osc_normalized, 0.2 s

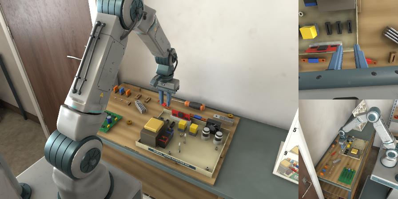R 554 20 108, 0 -1 -100, -7 100 -1, 23. Base. Camera -158 -390 702, 67 47 -57, 56 -83 -2

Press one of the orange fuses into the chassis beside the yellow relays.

[0.068, 0.279, 0.009, 0.000, 0.000, 0.000, 0.59, 0.000, 0.000, 0.000]
